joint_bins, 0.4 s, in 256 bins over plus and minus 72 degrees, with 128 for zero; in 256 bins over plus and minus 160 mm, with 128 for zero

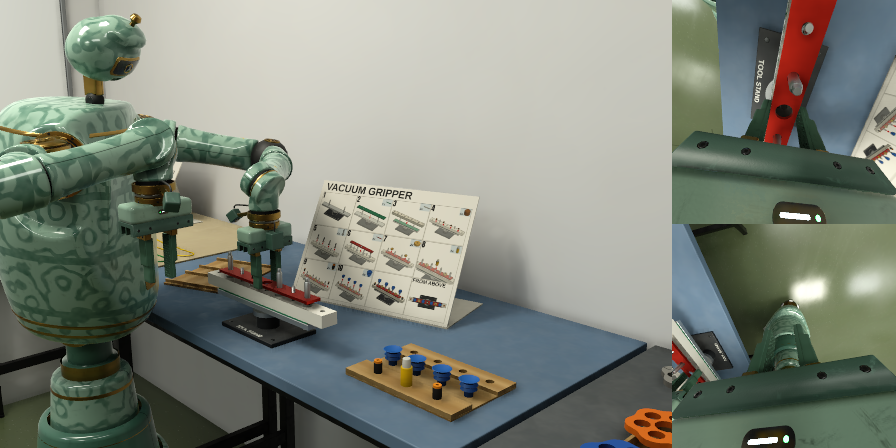R joints 101 87 -82 141 -121 121 -126, 289 -337 231, 0 0 -100, -65 -76 0, 28. L joints 86 15 -91 103 114 -108 80, 401 7 110, 1 0 -100, 68 74 1, 35. Torso joints 356. Base. Camera 688 -1479 586, -9 97 -23, 100 9 -1

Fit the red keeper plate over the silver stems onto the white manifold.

128 128 128 128 128 128 128 65 128 129 128 128 128 128 127 1 128 128 128 128
